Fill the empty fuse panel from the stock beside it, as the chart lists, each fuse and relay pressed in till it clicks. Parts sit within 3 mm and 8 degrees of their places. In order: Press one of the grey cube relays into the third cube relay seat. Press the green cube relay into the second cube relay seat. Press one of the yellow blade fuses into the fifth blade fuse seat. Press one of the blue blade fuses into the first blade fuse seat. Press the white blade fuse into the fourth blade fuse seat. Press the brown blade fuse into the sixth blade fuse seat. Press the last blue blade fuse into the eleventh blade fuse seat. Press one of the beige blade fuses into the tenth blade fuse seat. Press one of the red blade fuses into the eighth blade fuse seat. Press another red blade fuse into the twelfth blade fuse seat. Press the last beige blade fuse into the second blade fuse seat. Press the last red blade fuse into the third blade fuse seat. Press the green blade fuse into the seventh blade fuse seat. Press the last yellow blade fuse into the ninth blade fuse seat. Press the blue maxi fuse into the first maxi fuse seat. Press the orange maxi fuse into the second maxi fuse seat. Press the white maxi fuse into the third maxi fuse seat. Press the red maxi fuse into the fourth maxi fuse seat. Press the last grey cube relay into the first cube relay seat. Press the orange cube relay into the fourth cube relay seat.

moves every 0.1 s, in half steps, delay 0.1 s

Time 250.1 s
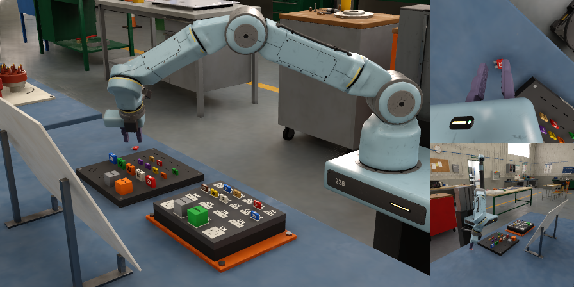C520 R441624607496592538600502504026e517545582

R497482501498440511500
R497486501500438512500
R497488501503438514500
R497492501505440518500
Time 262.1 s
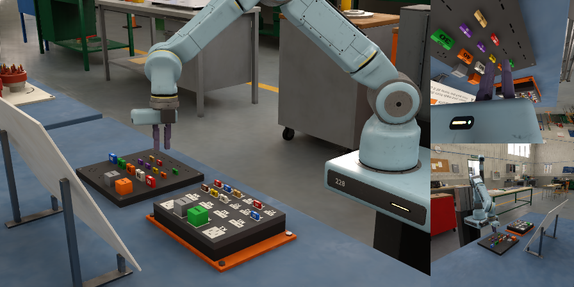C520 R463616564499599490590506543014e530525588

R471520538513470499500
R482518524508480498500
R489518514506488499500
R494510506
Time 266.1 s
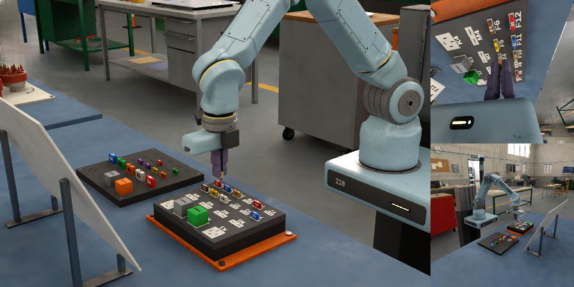C520 R504609497501600500579500561004e548515551

R543522428
R535526444
R522526466
R510520485
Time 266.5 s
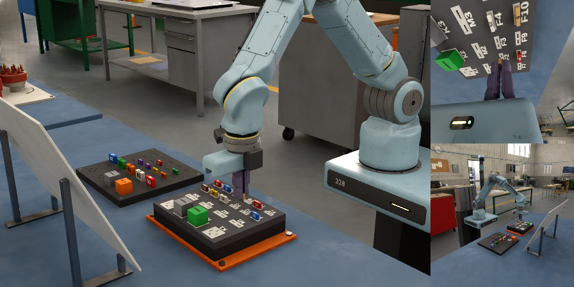C520 R511614487500600500579500561004e549518543

R503512495
R501506498
hold
hold
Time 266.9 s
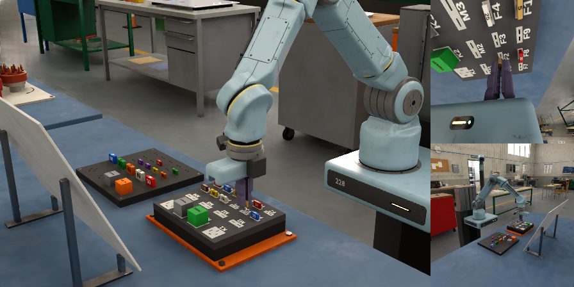C520 R511615487501600500579500561004e549518542

hold
R500504500
R500508500
R500508500
R500508500
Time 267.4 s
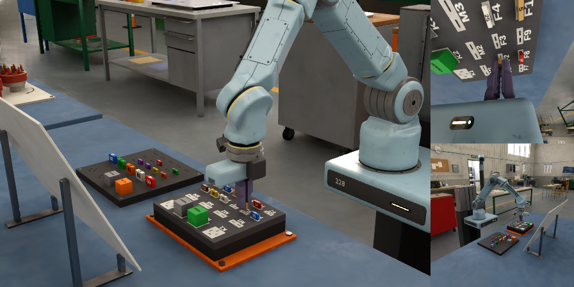C520 R511617487501600500579500561004e549519542

R500510500
R500512500
R500510500
hold
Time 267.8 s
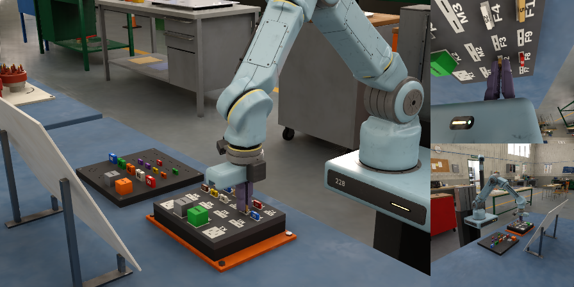C520 R511618487500600500579500561004e548519542

hold
R500512500
R501516498
R501518498
R500518500
R500518500
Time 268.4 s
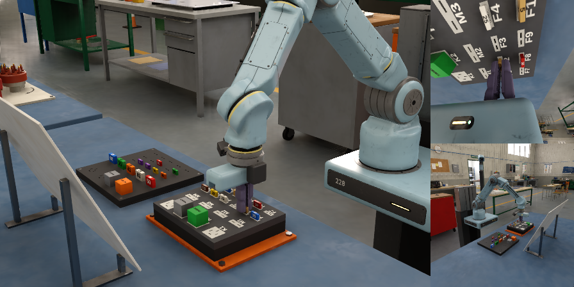C520 R511619487500600500579500561004e548520541

R500512500
R500504500
R500498500
hold
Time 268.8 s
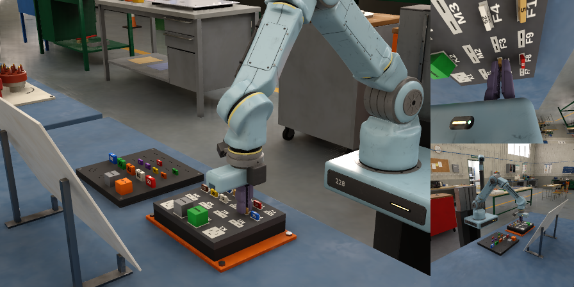C520 R511619487501600500579500561004e548520541

hold
R500498500500500500510
R500498500500500500508
hold
hold
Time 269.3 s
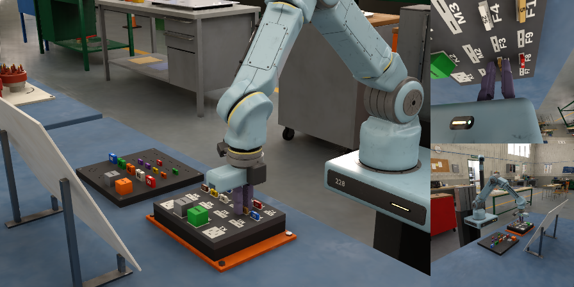C520 R511619487501600500579500561014e548520541

R500498500
R500488500
R498478503
R489472521
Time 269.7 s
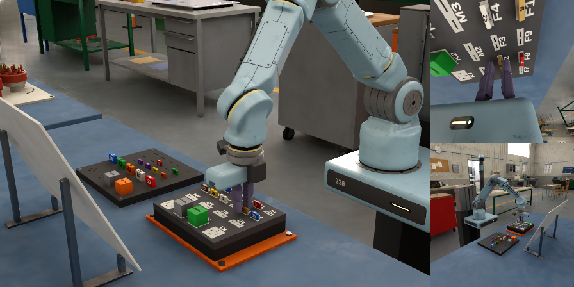C520 R511616487501600500579500561014e549519542

R476474542
R458480570
R445488590
R441494600
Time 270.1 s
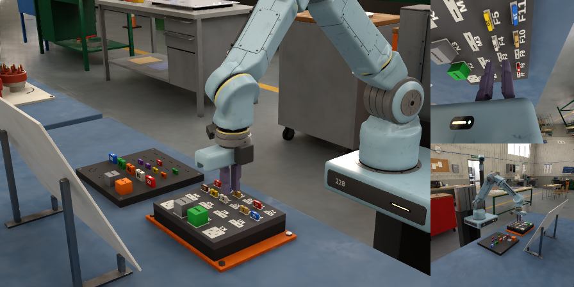C520 R502612501500600500579500561014e547515551

R440498602
R441500600
R441504600
R439506599
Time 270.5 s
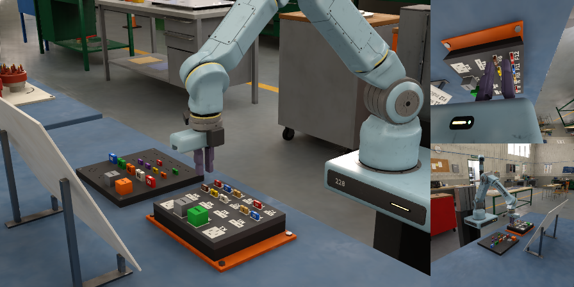C520 R489612522500600499579500561014e542515564

R439508599
R440510602
R440512602
R440516597
